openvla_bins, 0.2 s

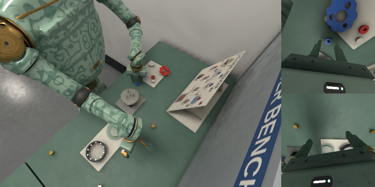R -35 222 681, 1 54 84, -41 77 -49, 110. L -22 -80 959, 0 54 84, 99 13 -9, 43. Base. Camera 806, -1 -54 -84

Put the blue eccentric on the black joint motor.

128 128 128 128 128 128 255 128 130 130 128 155 170 100 128 128 128
